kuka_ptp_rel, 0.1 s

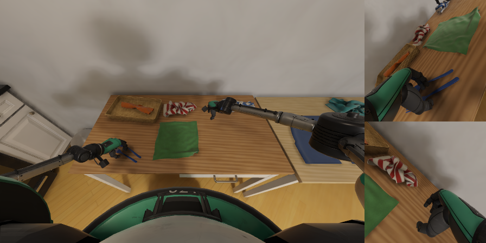R joints 61 38 -92 74 35 -35 57, 584 -178 923, 6 1 -100, 99 14 7, 26, tips 15 18 124, 15 75 126, 7 44 74, -10 40 66, -22 39 60. L joints 3 72 -47 97 65 -13 -6, 361 339 858, 3 -2 -100, -88 47 -4, 32, tips 15 -21 124, 24 -68 126, 6 -67 125, -10 -40 66, -21 -39 60. Torso joints 449. Base. Head 0 52. Camera 76 0 1502, 62 0 -79, 0 -100 0

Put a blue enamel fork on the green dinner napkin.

R: GRIP(26.2)
L: PTP_REL {A1 -0.05, A2 -0.31, A3 0.01, A4 -0.21, A5 -0.23, A6 0.01, A7 0.01}
L: GRIP(25.5)
L: SET_thumb({thumb_x 0.0, thumb_y 6.9, thumb_z 0.0})
L: SET_middle({middle_x 0.0, middle_y 1.2, middle_z 0.0})
